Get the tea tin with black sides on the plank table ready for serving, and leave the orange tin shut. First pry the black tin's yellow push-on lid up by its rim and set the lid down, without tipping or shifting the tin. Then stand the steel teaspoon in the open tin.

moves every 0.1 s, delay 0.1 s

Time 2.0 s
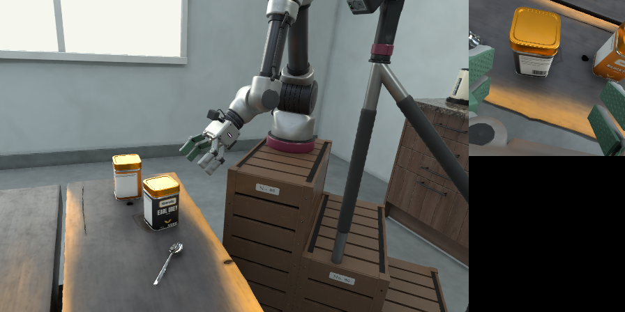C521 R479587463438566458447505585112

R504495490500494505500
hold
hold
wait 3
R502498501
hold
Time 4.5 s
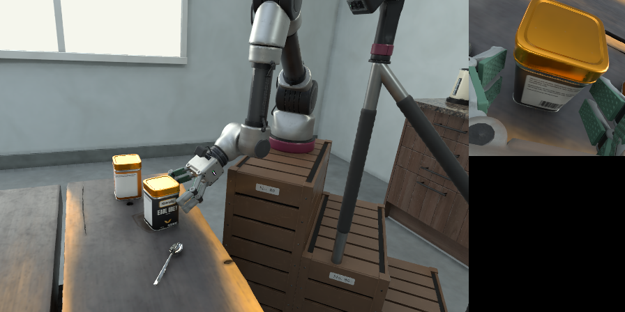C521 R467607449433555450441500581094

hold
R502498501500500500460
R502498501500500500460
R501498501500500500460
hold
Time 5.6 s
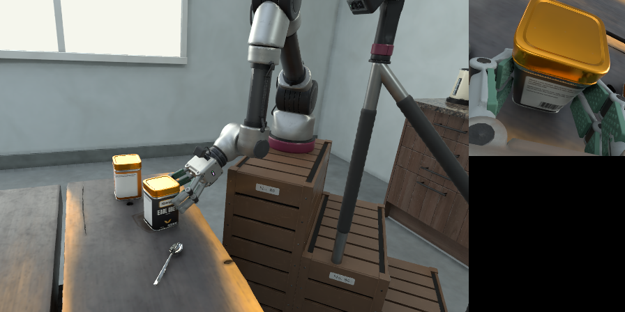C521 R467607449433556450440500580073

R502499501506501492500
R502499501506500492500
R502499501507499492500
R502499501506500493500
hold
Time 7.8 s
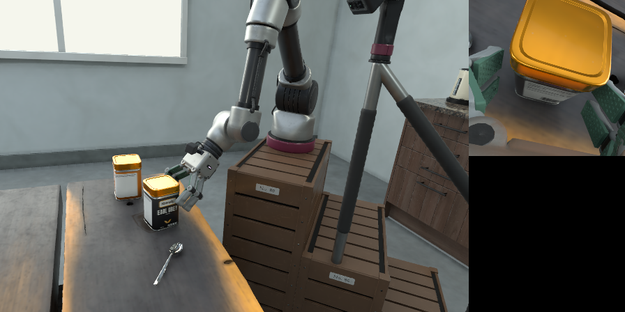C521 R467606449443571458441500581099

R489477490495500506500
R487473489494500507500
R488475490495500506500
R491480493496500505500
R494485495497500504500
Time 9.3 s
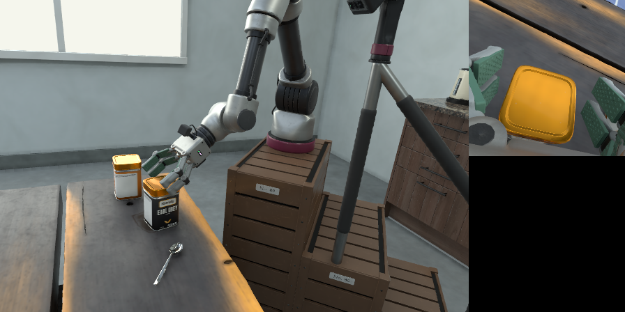C521 R458591443434557452441500581098

hold
R501498501500500500460
R501499501500500500490
R501499501500500500490
R502497500500500500490
R502495500
R501489500
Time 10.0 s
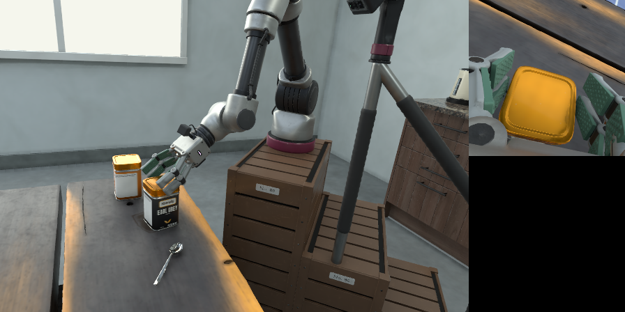C521 R458591443434558452441500581081

R500482499499500501500
R499476492498500502500
R497473480497500502500
R495476467496499502500
R492486456495499503500
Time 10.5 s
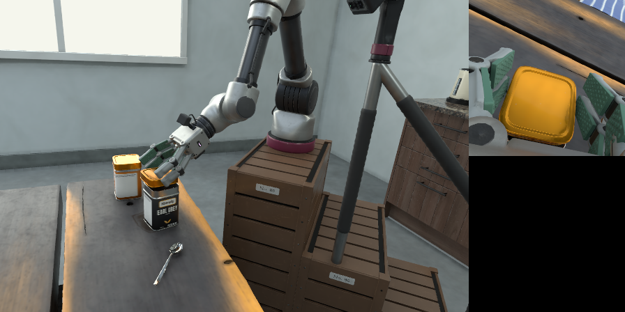C521 R457582439433555450441501581081

R491499450496499502500
R491511449
R492522453499499501500
R493531459500499500500
R495538466501499499500
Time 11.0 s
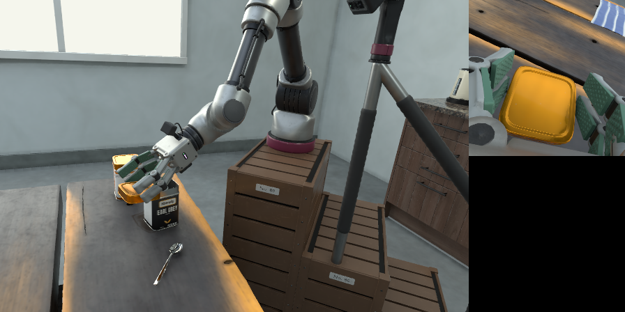C521 R451584415432551447440503580081

R497543474503500498500
R499544482503500498500
R500540490503500498500
R501533496503500498500
R501525499503500499500
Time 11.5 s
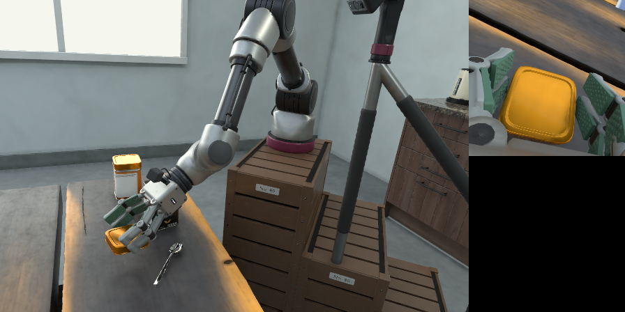C521 R448606402433555450440501580081

R501518500
R501512501
R501507501
R501503501
R501501501
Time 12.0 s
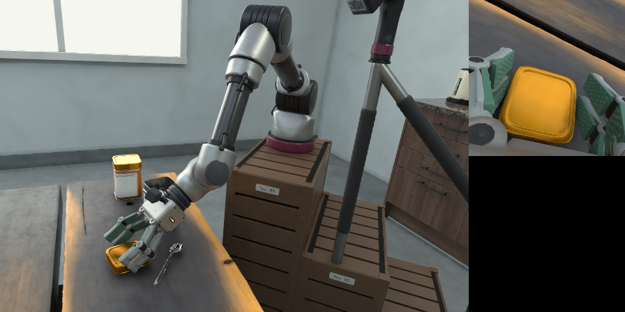C521 R448615401434557451440500580081

hold
hold
R501499501500500500517
hold
hold
hold
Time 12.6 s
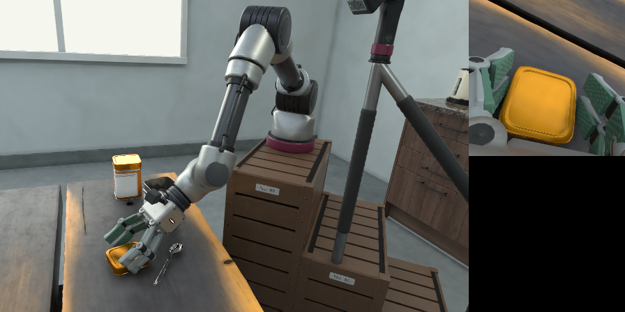C521 R448616402434557451441500580083

R501498500
hold
R501496500
R501491500
R502485500501499499500
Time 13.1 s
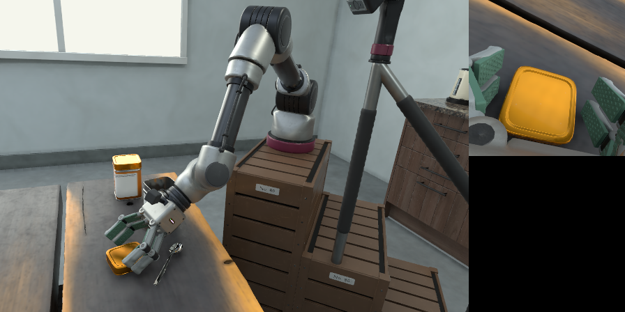C521 R448616401434557451440500580098

R503480499501497496500
R505479498501493493460
R508485496503489490460
R511490495504487489460
R512492494505487489500
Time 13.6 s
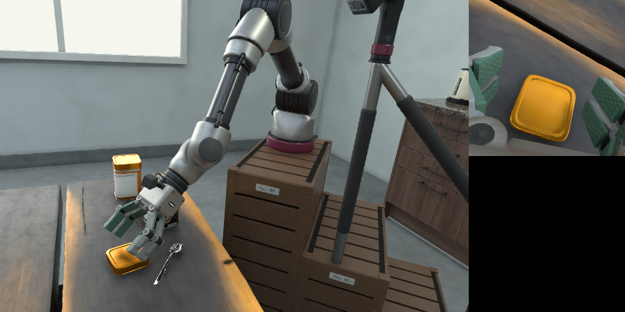C521 R450608400447565446432505573098

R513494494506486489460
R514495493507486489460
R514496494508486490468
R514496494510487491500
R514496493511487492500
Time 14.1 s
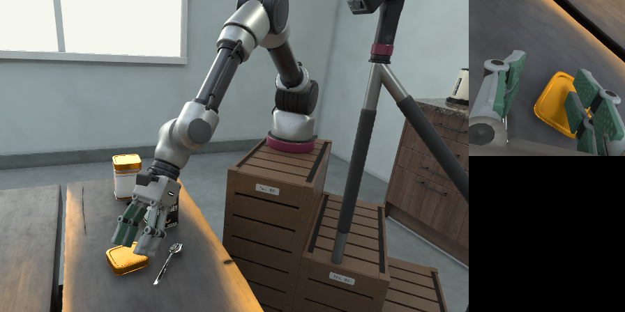C521 R456606397474580445418512556057

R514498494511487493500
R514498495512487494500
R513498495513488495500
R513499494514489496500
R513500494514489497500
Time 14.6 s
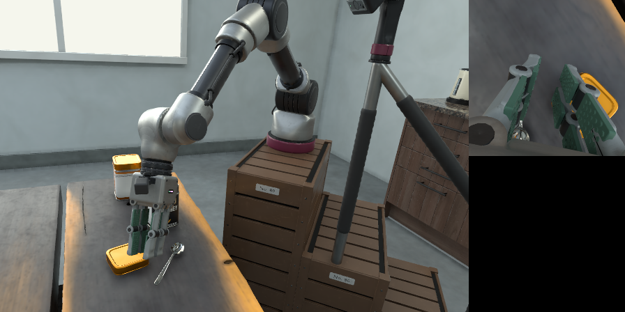C521 R463606393495592461409512539026

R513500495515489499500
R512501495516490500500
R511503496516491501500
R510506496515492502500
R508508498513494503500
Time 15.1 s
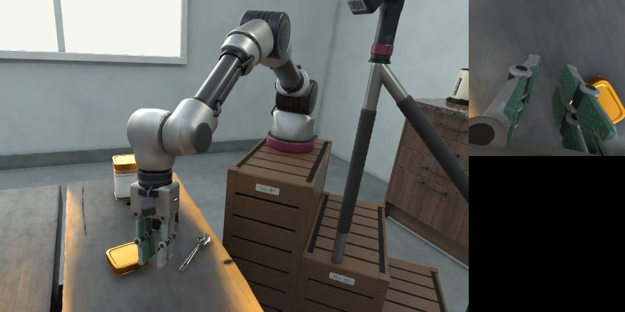C521 R468607390502599488403505525026

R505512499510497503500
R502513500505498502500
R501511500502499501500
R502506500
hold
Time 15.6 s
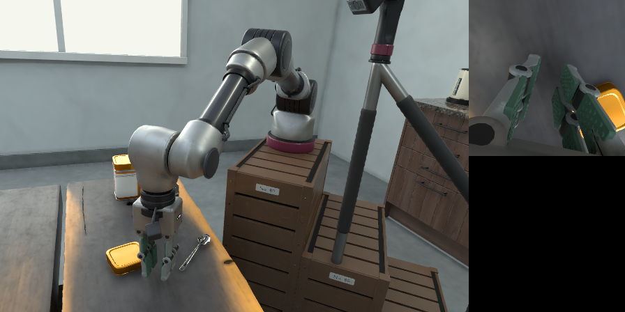C521 R470614390500600500402500520026

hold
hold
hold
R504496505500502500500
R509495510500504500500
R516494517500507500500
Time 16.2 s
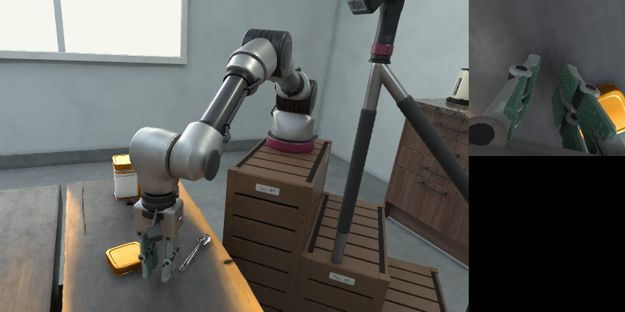C521 R470614390500600500402500521026

R522496523500509500500
R523498525500509500500
R520500522500508500500
R513501515500506500500
R508501508500504500500
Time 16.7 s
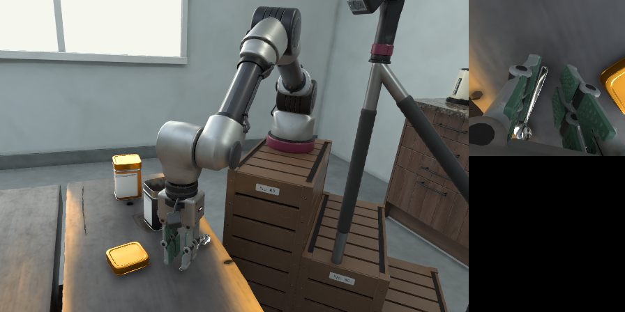C521 R480613400500600500406500535026

R504500504
hold
hold
R501499500
R501501501
R500502501
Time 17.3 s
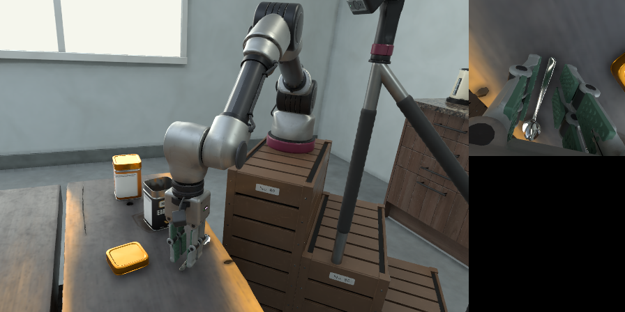C521 R482614402500600500407500538026

R500503502
R500503502
R500504501
R501504501
R501504501
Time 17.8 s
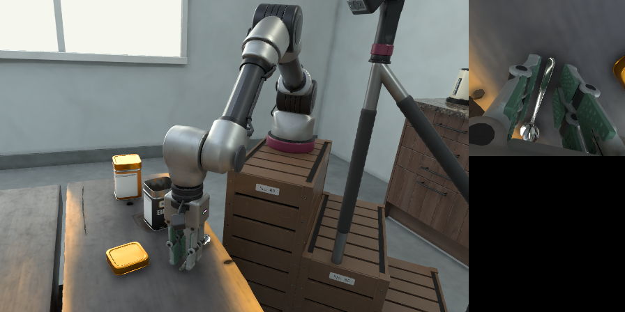C521 R482617402500600500407500538026

R501504501
R501505500
R501505500
R501498500
hold
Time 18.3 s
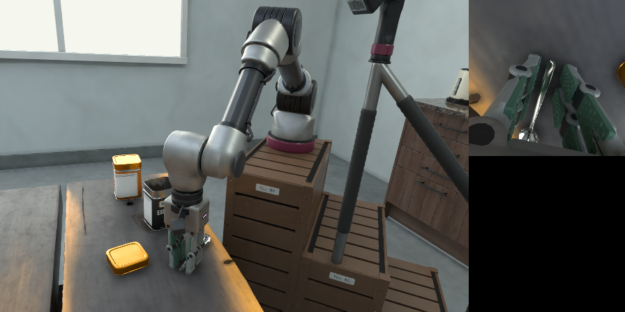C521 R482619402500600500407500538026

hold
R501499501
hold
hold
R501498501500500500474
R501499501
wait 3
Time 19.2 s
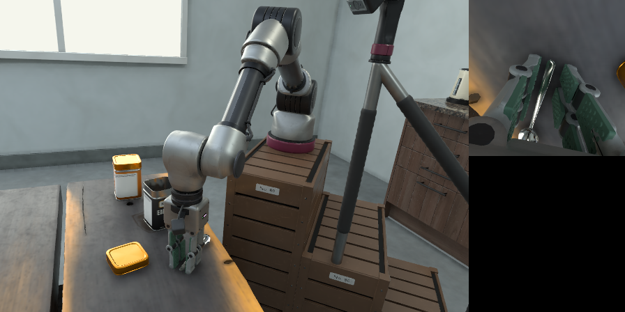C521 R482619403500600500407500538026

hold
hold
hold
hold
hold
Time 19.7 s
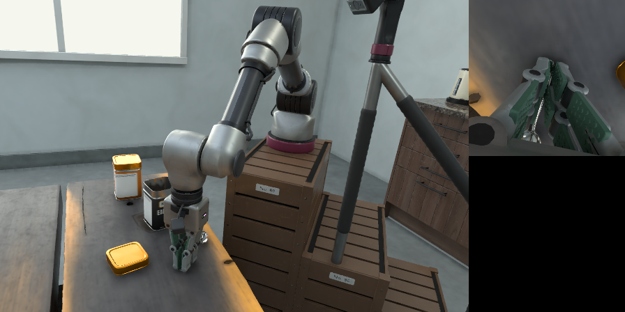C521 R481618402500600499407500538007

R502497501
R502493501
R501484501498498497500
R500476501495497495500
R499471503492495492500
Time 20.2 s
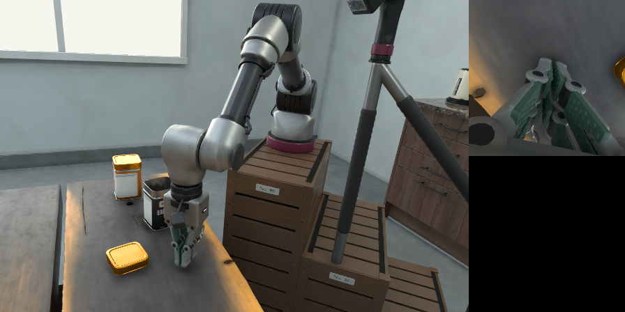C521 R482615403502600497407503536002

R498469504489494490500
R497468506486493489500
R495468507485493490500
R494469509484494491500
R494469509484495492500
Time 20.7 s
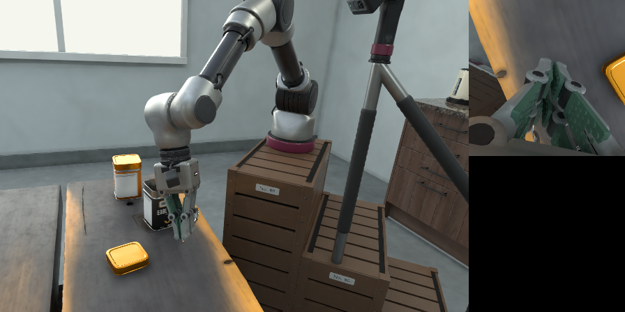C521 R480600405518595476406524523002

R493469510483495494500
R492469511482496495500
R491470512481497497500
R491470513481498498500
R490471514482499500500
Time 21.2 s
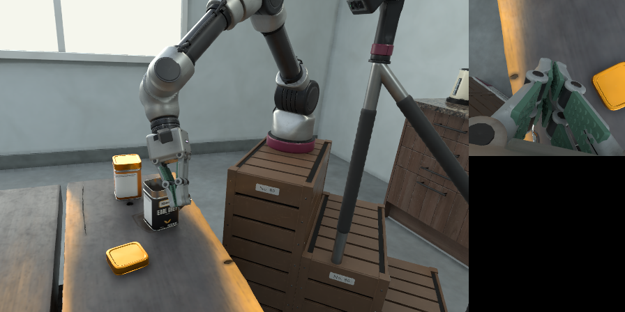C521 R476585411527582449406534506002

R490471514482500501500
R489472514481501503500
R489472515482502505500
R488473516483503506500
R488474516483504507500
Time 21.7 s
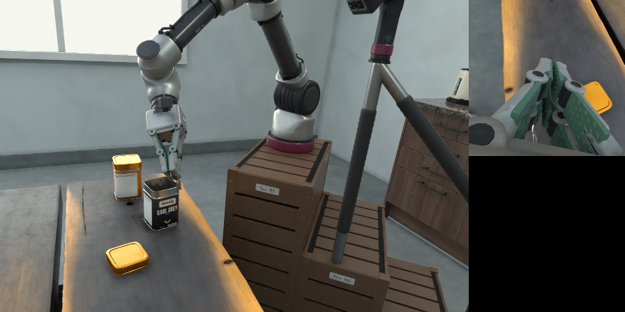C521 R470570419519562424404527498002

R487476517484506508500
R486477518486507509500
R485480520487508510500
R485486520489509511500
R486496519491509510500
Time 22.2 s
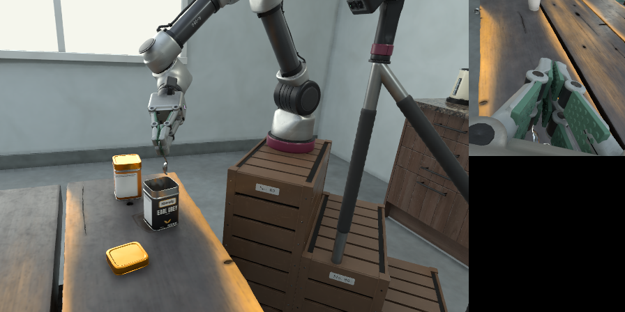C521 R463560428501545410401511505002

R489505516494509509500
R493510510497507506500
R498509505499504503500
R500505502500502501500
hold
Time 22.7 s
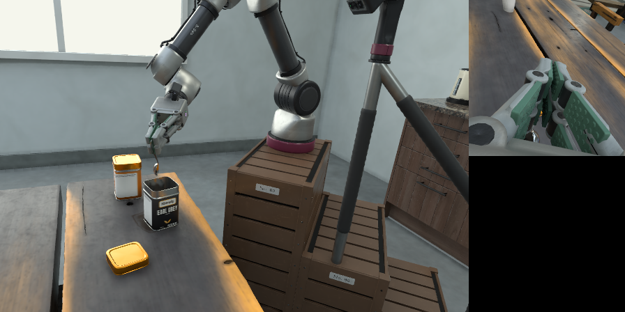C521 R458564434486538409401501516002

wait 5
R502498500
hold
hold
hold
R502501501499501498500
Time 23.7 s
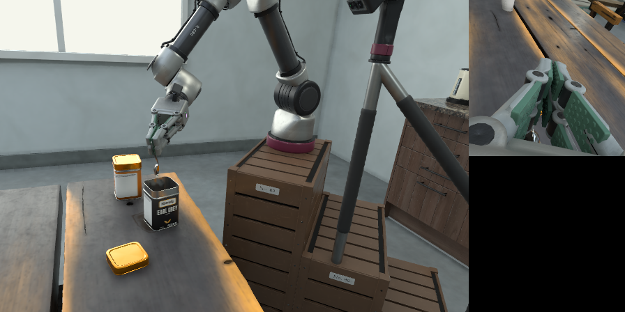C521 R459564434485538409401501516002

R502505501497502496500
R501515502496503494500
R498525503496504492500
R498531503497503493500
R499531502498502496500
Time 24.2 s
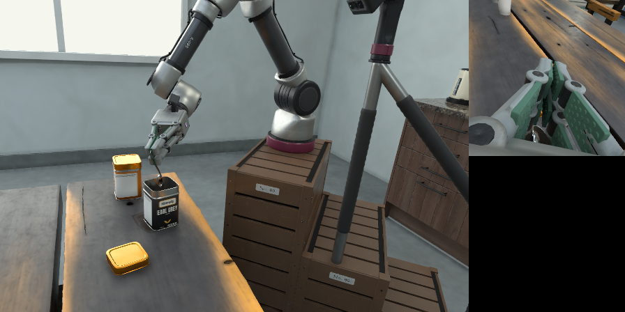C521 R458572434484534407403511521002

R500527501
R501521501
R501515501
R501510501
R501506501
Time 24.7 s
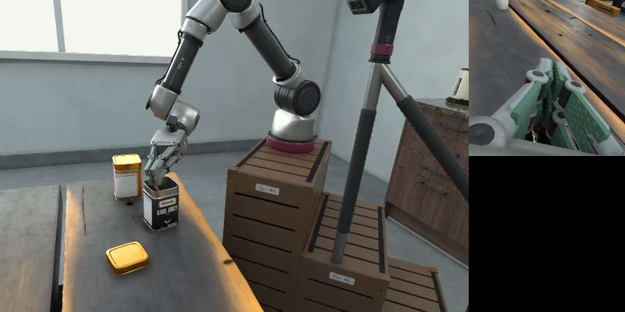C521 R458584435484533407403513522002

R502503500
R502501500
hold
hold
R501499500500500500515
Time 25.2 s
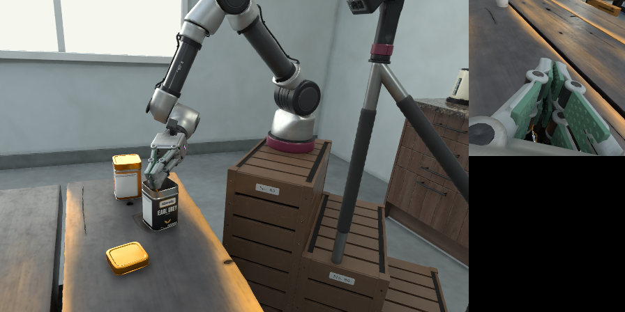C521 R458586435484534407403513522002

hold
hold
hold
hold
hold
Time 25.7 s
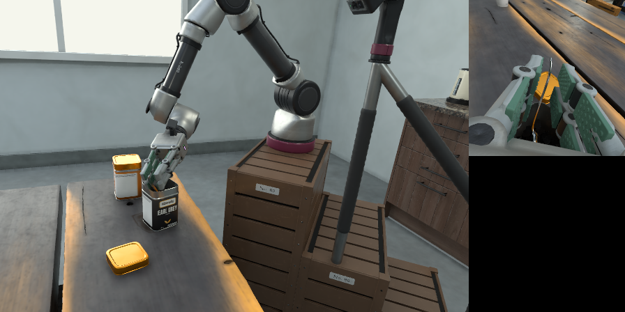C521 R458586434484534407403513522021

R502496504
R502493509
R503488517
R504481524
R505474530500500500540
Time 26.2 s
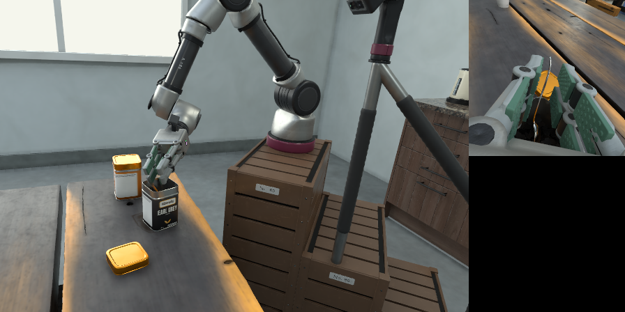C521 R459582441484534407403513522021

R505468533500500500540
R505465533500500500540
R505465529500500500540
R504469523500499500540
R503475516500499500540
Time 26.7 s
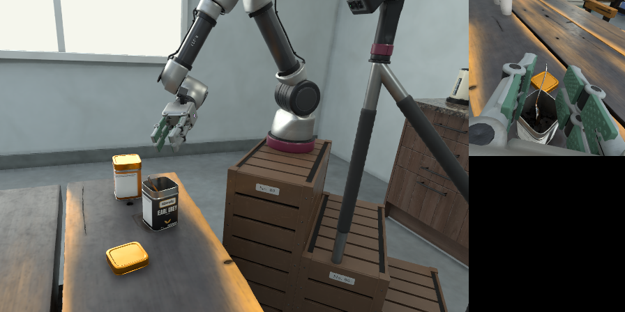C521 R461567455484534407403513522047

R502483510500500500540
R501492504500500500540
R501497501499500500528
hold
hold
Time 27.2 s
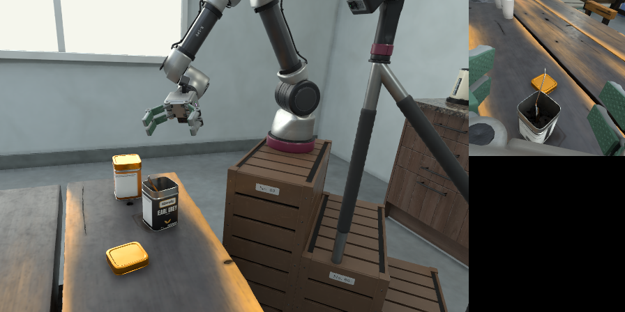C521 R462562459484533407403514522112

hold
hold
hold
hold
hold
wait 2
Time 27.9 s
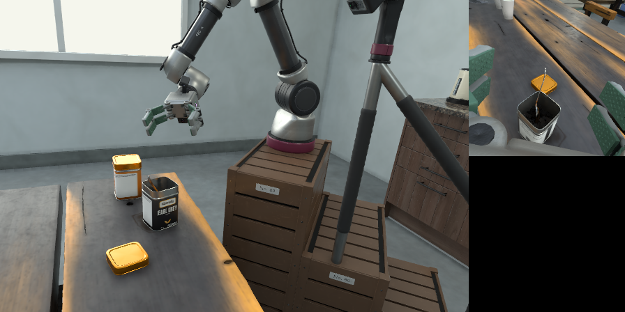C521 R462562459484533407403514522112

hold
hold
hold
hold
hold
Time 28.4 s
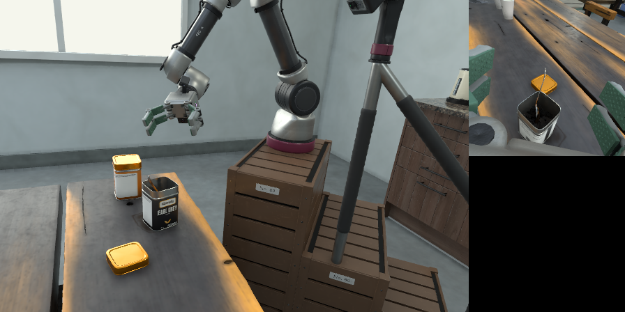C521 R462562459484533407403514522112

done
